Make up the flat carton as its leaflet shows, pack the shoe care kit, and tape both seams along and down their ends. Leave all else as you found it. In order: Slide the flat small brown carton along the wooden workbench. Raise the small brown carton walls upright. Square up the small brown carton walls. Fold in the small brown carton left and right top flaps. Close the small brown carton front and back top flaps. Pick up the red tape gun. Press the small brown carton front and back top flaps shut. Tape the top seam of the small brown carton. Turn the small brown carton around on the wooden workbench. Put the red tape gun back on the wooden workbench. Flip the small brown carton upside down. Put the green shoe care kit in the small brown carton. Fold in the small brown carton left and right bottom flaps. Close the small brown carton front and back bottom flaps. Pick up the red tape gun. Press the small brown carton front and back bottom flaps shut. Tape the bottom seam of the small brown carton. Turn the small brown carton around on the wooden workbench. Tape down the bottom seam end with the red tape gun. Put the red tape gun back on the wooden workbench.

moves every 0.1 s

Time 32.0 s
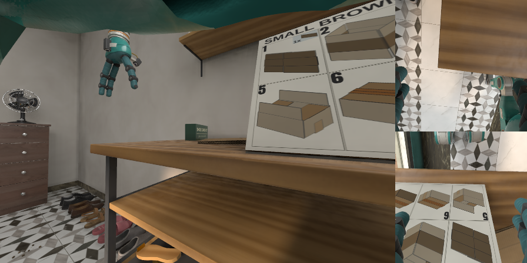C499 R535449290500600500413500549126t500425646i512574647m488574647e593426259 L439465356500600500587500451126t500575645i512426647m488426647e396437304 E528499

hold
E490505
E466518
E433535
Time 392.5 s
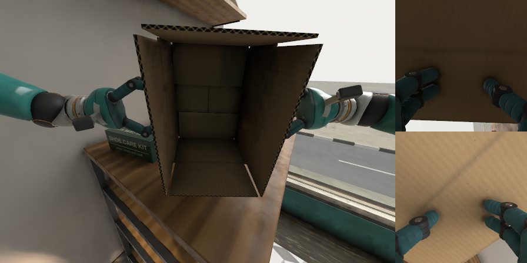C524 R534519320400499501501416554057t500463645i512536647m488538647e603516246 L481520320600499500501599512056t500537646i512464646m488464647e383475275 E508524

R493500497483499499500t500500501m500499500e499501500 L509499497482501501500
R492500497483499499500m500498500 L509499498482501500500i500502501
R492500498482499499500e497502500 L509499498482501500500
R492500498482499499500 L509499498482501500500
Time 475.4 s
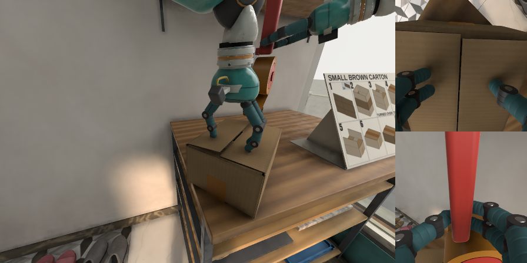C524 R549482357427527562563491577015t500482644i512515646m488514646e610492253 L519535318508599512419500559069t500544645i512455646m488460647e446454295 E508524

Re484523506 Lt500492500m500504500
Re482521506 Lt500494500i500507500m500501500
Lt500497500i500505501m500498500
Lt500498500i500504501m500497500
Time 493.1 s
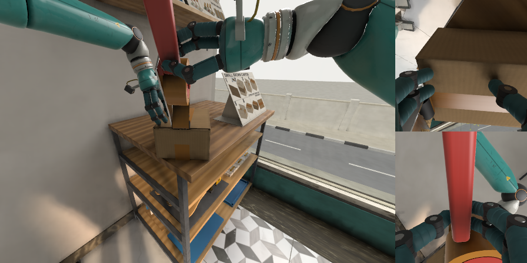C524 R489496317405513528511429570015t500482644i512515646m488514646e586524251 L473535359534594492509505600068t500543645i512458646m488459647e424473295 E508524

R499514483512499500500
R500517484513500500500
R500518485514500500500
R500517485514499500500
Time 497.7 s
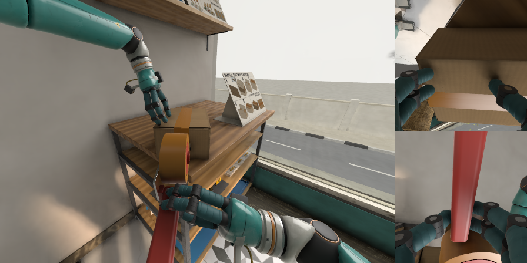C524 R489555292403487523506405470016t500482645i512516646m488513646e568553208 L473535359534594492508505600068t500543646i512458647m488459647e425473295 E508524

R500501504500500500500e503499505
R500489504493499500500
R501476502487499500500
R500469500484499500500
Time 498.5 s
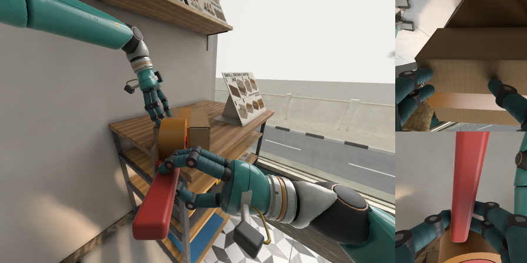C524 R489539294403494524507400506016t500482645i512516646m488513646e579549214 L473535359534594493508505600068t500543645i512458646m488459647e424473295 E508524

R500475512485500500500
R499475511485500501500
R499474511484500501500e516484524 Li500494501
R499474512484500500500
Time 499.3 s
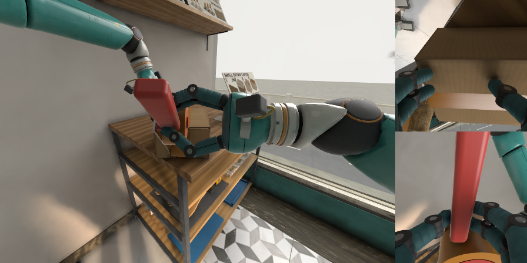C524 R489519304403504524509415551016t500482645i512516646m488513646e590536233 L473535359534594493508505600068t500543645i512457646m488459647e424473295 E508524

R501484510488500500500 Li500495501
R502484510489500500500
R503483509489500500500 Lt500501500
R508481501489501500500
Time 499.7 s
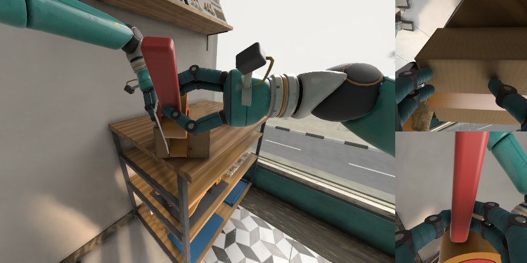C524 R490512307403509522508426566016t500482645i512516646m488513646e593530241 L473535359534594493508505600068t500543645i512457646m488459647e424473295 E508524

R514479493489501500500 Li500495502
R517478489489500501500
R517478489489500501500
R516478489489500500500
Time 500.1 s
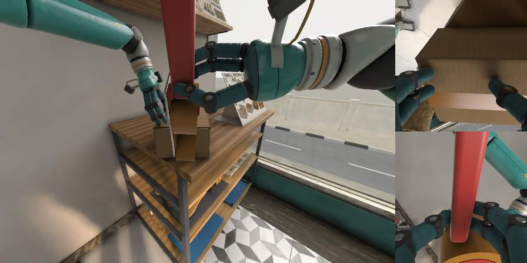C524 R497503303403512521510439579016t500482645i512516646m488513646e601523241 L473535359534594492508505600068t500543645i512458647m488459647e425473295 E508524

R517477489489500500500
R522477493491500500500
R527476497494500500500
R530476498495500501500 Li500494501
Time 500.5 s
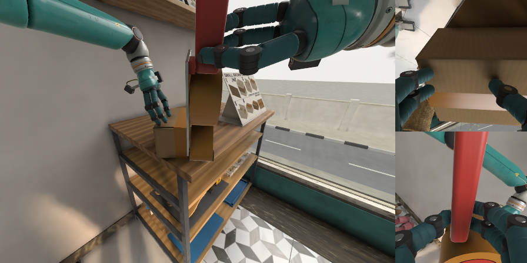C524 R506493300403515520510451587016t500482645i512516646m488513646e609516239 L473535359534594492508505599068t500543645i512458647m488459647e425473295 E508524

R530476498495500501500
R530475498495500500500
R527476498496499500500
R516485499497499500500
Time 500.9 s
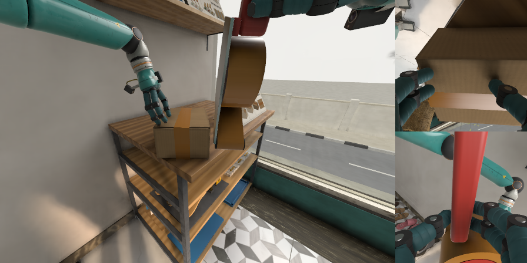C524 R519482298403516518510458590016t500482645i512516646m488513646e616510236 L473535359534594492508505599068t500543645i512458647m488459647e425473295 E508524

R505495500
hold
hold
Li500494500
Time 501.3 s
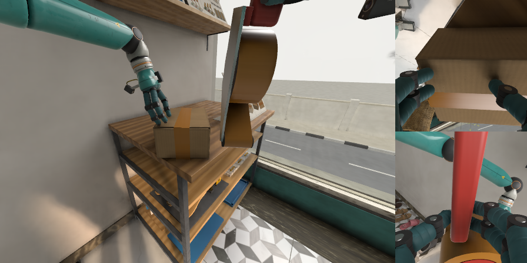C524 R521481298403517518509459591016t500482645i512516646m488513646e616509236 L473535359534594492508505599068t500543645i512458647m488459647e425473295 E508524

hold
R499500502
R499501502 Lt500500501
hold
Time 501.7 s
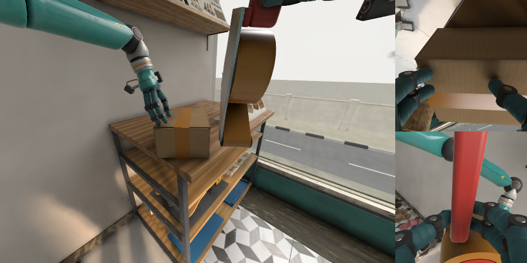C524 R520481298403517518509459591016t500482645i512516646m488513646e616509236 L473535359534594493508505600068t500543645i512458646m488459647e424473295 E508524

R500500501 Li500495501
hold
L498508499
L498499499t500501500
L499490498
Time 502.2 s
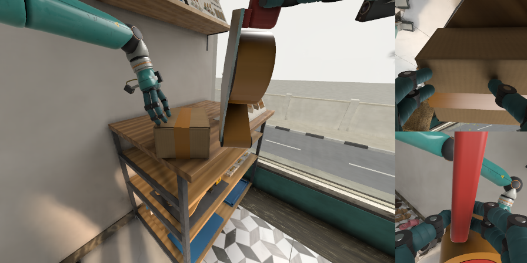C524 R520481298403517518510459591016t500482645i512516646m488513646e616509236 L473535359534594493508505600069t500543646i512455647m488459647e424473295 E508524

L500488499i500499501
Li500504500
hold
Li500504499
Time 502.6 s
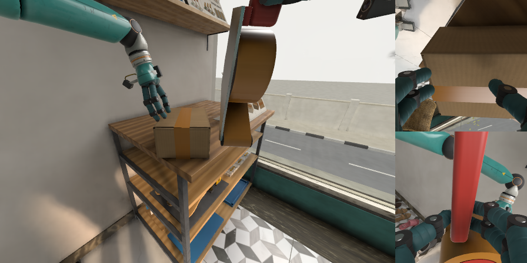C524 R520481298403517518509459591016t500482645i512516646m488513646e616509236 L473531359534594493508505600069t500543646i512456647m488459647e423471295 E508524

hold
hold
L499502499
hold
L500502499
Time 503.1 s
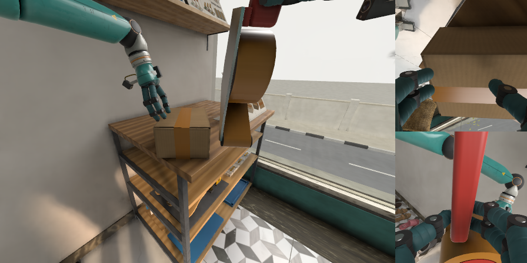C524 R520481298403517518509459591016t500482645i512516646m488513646e616509236 L473532359534594493508505600068t500543646i512458647m488459647e423471295 E508524

L500502499
hold
hold
R501500498 L502500498499493502500t500508500i500491500m500491500
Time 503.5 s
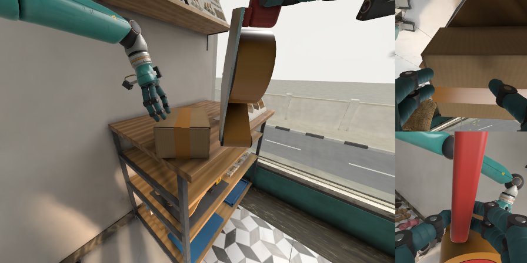C524 R520481298403517518509459591016t500482645i512516646m488513646e616509236 L473532358533594493507505600069t500544646i512458647m488458647e422471295 E508524

R502500497 L505500496498485503500t500517500i500483500m500482500
R502499497 L506498494497482503500t500521500i500479500m500478500
R502500498m500481491 L505498494497482503500t500526499i500474499m500474499
R501500498 L505499495497482504500t500525494i500473493m500473493
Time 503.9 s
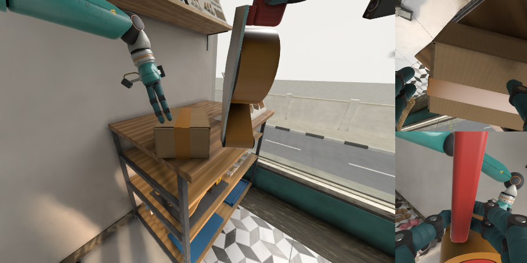C524 R521481297403517518510459591016t500482645i512516646m488513646e617509235 L475531356530595498480508598125t500572646i512430647m488430647e419469294 E508524

R501500498 L505499495497482504500t500523489i500473487m500473487
R502499497 L506499495498482503500t500525482i500472483m500472483
L506500495498482503500t500519485
R501500498 L506499495497482503500t500513489
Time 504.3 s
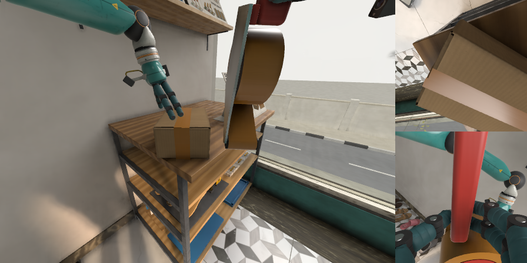C524 R522481296403517518510459591016t500482645i512516646m488513646e618509234 L478531354525597502454510588126t500599629i512400630m488400630e418466294 E508524

R502500498 L506499494497482504500
R502499497 L505499494497482504500t500502498
R502499497 L505498495497482503500
R502500498 L506498495497482503500
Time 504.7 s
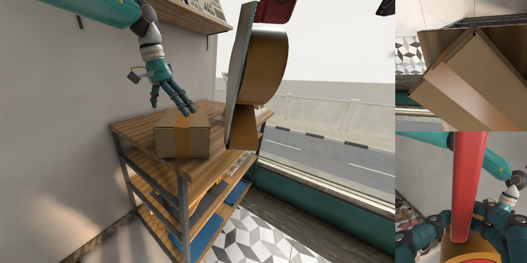C524 R523481295403517518510459591016t500482645i512516646m488513646e618509233 L480530352519598504431511572126t500602626i512399629m488398629e420463294 E508524

R502500498 L506499495497482504500
R502500498 L506499495498482504500
R501500497 L505498494498482504500
R501500497 L505498494497482503500
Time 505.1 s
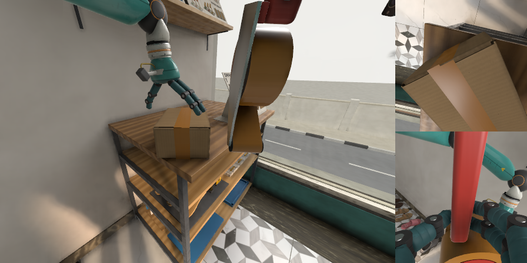C524 R523481294403517518509459591016t500482645i512516646m488513646e619509232 L482529350512599505414508550126t500602626i512399629m488398629e423460294 E508524

R502500498 L505498495497482503500
R502500499 L505499495497482504500
R502499499 L506498496497482504500
R502499498 L506498496498482503500
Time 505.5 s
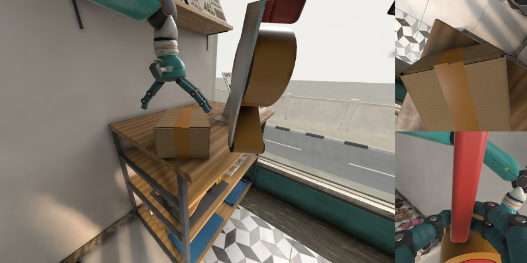C524 R524481293403517518510459591016t500482645i512516646m488513646e619509231 L484528348506600503403505525126t500602626i512399629m488398629e427458295 E508524

R502500497 L505499495498482503500
L504498495497482504500
R501499498 L505498495497484503500
L503499497499490502500
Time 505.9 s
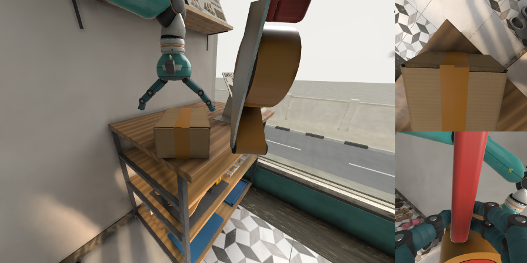C524 R525481292403517518510459591016t500482645i512516646m488513646e619509230 L486528346501600500400501500126t500602626i512399629m488398629e432457295 E508524

L501500499
hold
hold
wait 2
L500499500
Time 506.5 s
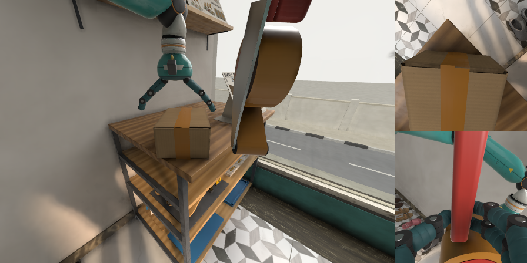C524 R525481292403517518510459591016t500482645i512516646m488513646e620509230 L486528346500600500400500499126t500602626i512399629m488398629e432457295 E508524

R501499499
hold
R500499499
hold
hold
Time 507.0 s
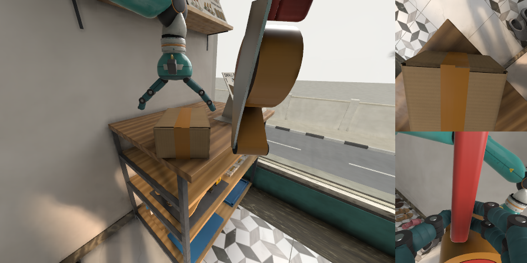C524 R525481292403517518510459591016t500482645i512516646m488513646e620509230 L486528346500600500400500499126t500602626i512399629m488398629e432457295 E508524

B504500500
B516501500
B532503500
L500503505499500500500 B545504500
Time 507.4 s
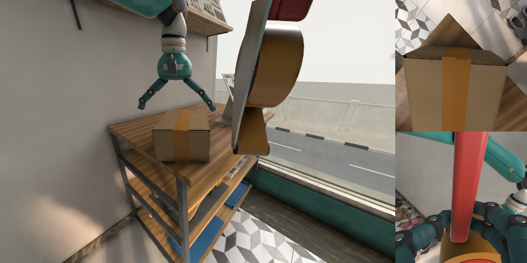C524 R525481292403517518510459591016t500482645i512516646m488513646e620510231 L486527346500600501400500499126t500602626i512399629m488398629e432457296 E508524

B551504500
B549504500
B540504500
L500497496 B525502500
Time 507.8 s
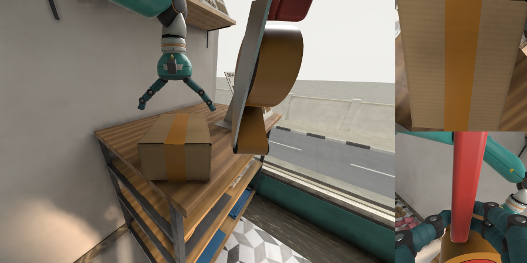C524 R525481292403517518510460591016t500482645i512516646m488513646e620509229 L486528346500600500400500499126t500602626i512399629m488398629e432456294 E508524

B509501500
hold
hold
hold
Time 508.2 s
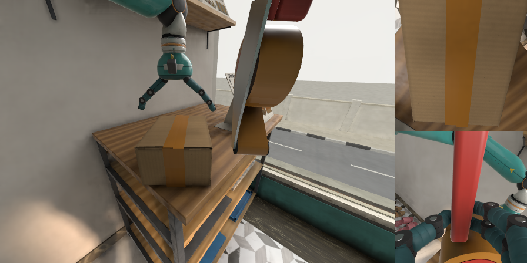C524 R525481292403517518509459591016t500482645i512516646m488513646e620509230 L486527346500600500400500499126t500602626i512399629m488398629e432457295 E508524

hold
hold
hold
hold
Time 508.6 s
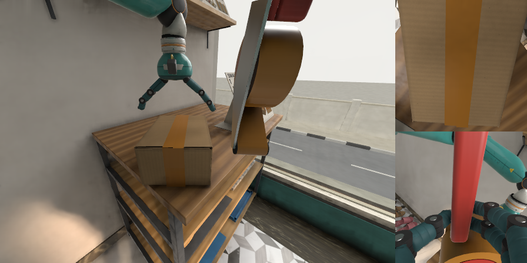C524 R525481292403517518510459591016t500482645i512516646m488513646e620509230 L486528346500600500400500499126t500602626i512399629m488398629e432457295 E508524

hold
hold
L500506500
L500511499
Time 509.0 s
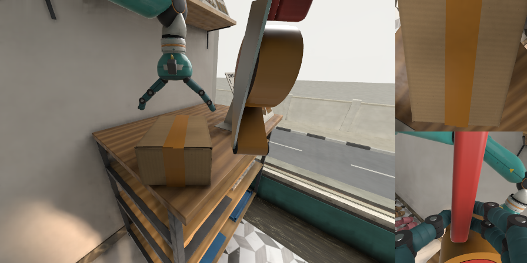C524 R525481292403517518510459591016t500482645i512516646m488513646e620509230 L486528346500600500400500499126t500602626i512399629m488398629e432457295 E508524

L501513499
L501513500500501500500
L500512500
L500512501
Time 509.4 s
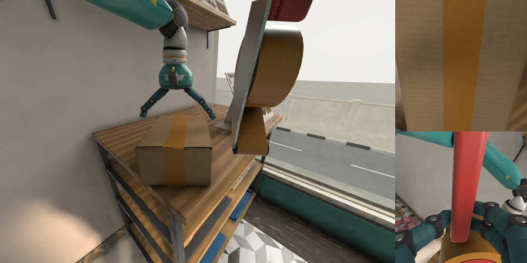C524 R525481292403517518510459591016t500482645i512516646m488513646e620509230 L486534346500600500400500500126t500602626i512399629m488398629e433460295 E508524

L500512500
L500513500
L500513500
L500513499
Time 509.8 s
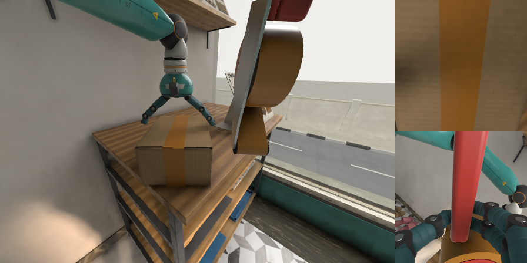C524 R525481292403517518509459591016t500482645i512516646m488513646e620509230 L486540346500600500400500500126t500602626i512399629m488398629e434463296 E508524

L500513499
L499512499
L499508500
hold
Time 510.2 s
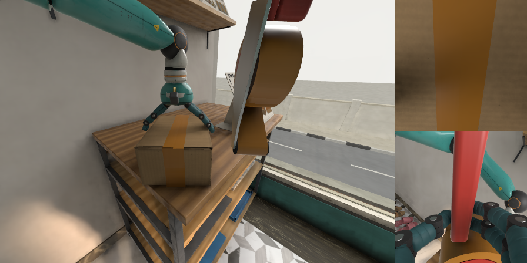C524 R525481292403517518510459591016t500482645i512516646m488513646e620509230 L486544346500600500400500500126t500602626i512398629m488398629e434466296 E508524

Li500499499
hold
Lt500496504i500499500
Lt500488510i500500501
Lt500488510i500501500
